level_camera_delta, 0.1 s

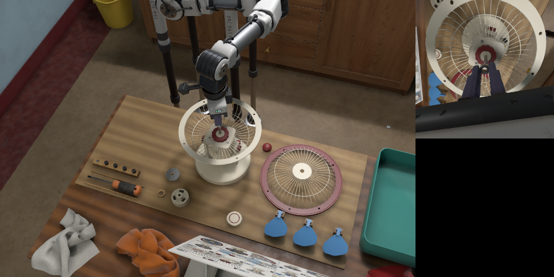R -58 1044 775, -1 100 0, -15 0 99, 16. Base. Camera 1297, -7 83 56, 100 8 0

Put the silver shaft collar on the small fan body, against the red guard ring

R503509501500500500485 B500500500
